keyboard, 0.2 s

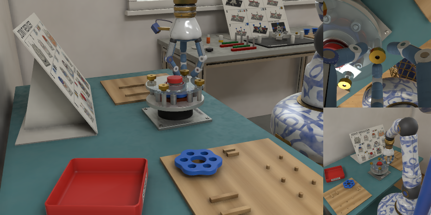R 58 250 935, -1 100 0, 85 1 53, 34, tips 0 -25 147, 22 13 146, -22 13 146. Base. Camera 361, -1 36 93, 100 3 0

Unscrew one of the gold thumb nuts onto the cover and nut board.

> x8 thumb 0 5 0 index -4 -2 0 middle 4 -2 0
